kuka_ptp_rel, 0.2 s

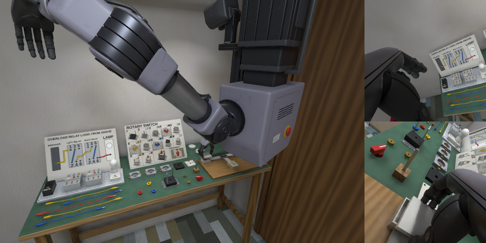R joints 5 12 108 47 -94 -57, 438 -232 73, 0 0 -100, 36 93 0, 52, tips 14 12 124, 23 79 125, 5 79 125, -12 43 56, -28 40 51. L joints 12 129 59 -45 86 156, 371 564 739, 0 0 -100, -100 0 0, 96, tips 15 12 123, 26 -105 124, 5 -106 125, -16 -106 122, -40 -102 103. Torso joints 697. Base. Camera -294 642 746, 70 -62 -35, -66 -75 1

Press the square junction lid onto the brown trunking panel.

R: PTP_REL {A1 -0.92, A2 -1.63, A3 -0.01, A4 -1.42, A5 -0.01, A6 -1.63}
R: GRIP(37.1)
